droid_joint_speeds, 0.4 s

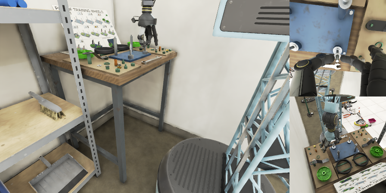R joints 8 40 -21 115 28 30 41, 592 -252 869, 0 0 -100, 0 -100 0, 14, tips 0 -21 158, 30 100 174, 0 17 160, -30 103 173. Torso joints 530. Base. Camera 146 586 1012, 40 -78 -49, -88 -48 3

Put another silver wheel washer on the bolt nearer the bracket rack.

[0.00, 0.00, 0.00, 0.00, 0.00, 0.00, 0.00, 1.00, 0.000, 0.000, 0.000, 0.000, 0.000, 0.000, 0.000, 0.000, 0.000, 0.000, 0.000, 0.000, 0.000, 0.000, 0.000, 0.000]
